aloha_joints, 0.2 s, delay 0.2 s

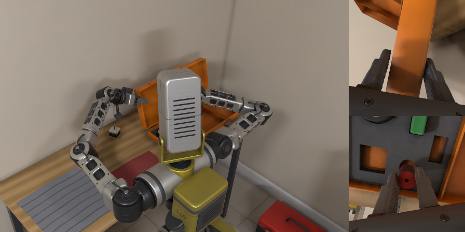R joints -17 89 37 136 101 -98 21, 294 -319 72, 11 5 -99, 42 -91 0, 24. L joints 86 -3 -66 58 -68 59 -26, 498 -213 174, -7 -88 -47, 97 6 -25, 46. Torso joints 230. Base. Camera -605 719 1208, 55 -57 -61, -69 -72 6
[1.495, -0.044, -1.147, 1.014, -1.193, 1.026, -0.457, 0.42, -0.303, 1.549, 0.642, 2.375, 1.755, -1.705, 0.375, 0.22, 0.230, 0.000, 0.000, 0.000]

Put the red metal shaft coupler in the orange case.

[1.495, -0.044, -1.147, 1.014, -1.193, 1.026, -0.457, 0.42, -0.320, 1.529, 0.621, 2.388, 1.716, -1.689, 0.374, 0.16, 0.230, 0.000, 0.000, 0.000]
